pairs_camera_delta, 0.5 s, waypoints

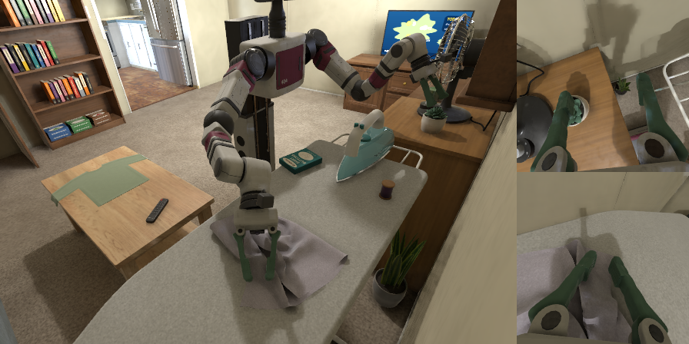R 1 190 519, 5 89 -46, -100 6 1, 22. L 630 -258 974, 44 90 3, -74 38 -56, 100. Camera 1367, -6 -82 -57

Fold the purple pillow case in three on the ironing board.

R: position x=-14 y=-6 z=-20 rotation rx=+3.9 ry=+1.2 rz=+0.6 grip=+4 | L: position x=+0 y=+0 z=+0
